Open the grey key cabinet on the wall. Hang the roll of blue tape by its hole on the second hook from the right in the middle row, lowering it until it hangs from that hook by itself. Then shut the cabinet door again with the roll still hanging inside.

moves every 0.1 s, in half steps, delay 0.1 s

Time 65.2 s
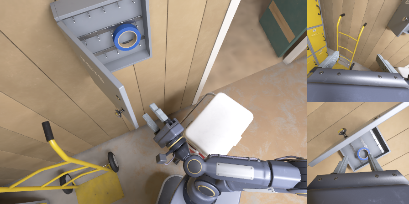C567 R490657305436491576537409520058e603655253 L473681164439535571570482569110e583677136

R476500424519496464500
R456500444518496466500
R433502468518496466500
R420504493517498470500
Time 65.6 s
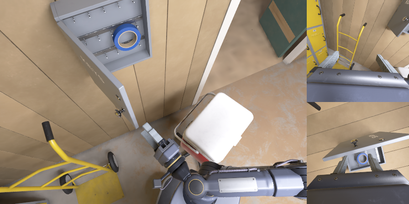C567 R485658290433497574513401507058e603654251 L473681164439535571570482569110e583677136

R417502532511498481500
R420500565506498489500
R433500576
R446500570
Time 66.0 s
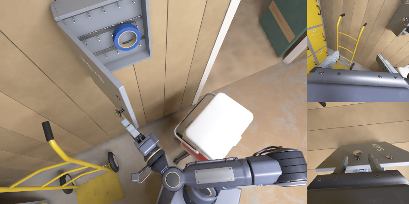C567 R468658298432500573500400500058e586645259 L473681164439535571570482569110e583677136

R462500548
R474500531
R487498512
hold
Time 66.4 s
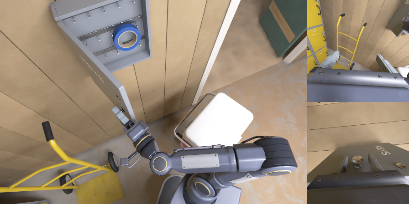C567 R461658307432500573500400500058e578642266 L473681164439535571570482569110e583677136

R499500502
R500500500500500500460
R500500500500500500460
R500500500500500500460
hold
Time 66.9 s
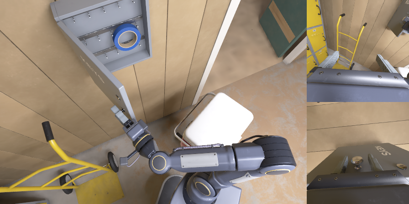C567 R461658307432500573500400500051e577642267 L473681164439535571570482569110e583677136

R500500500500500500460
R500496500500500500467
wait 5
R506496506
R519496517500502500500
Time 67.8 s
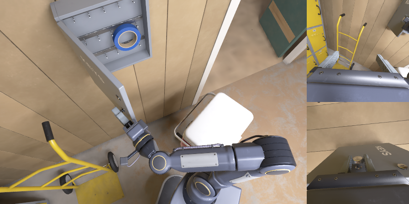C567 R461658307432500573500400500033e577642267 L472681164439535571570482569110e583677136

R538496537500506500500
R557496556500510500500
R565496574500512500500
R566496585500514500500
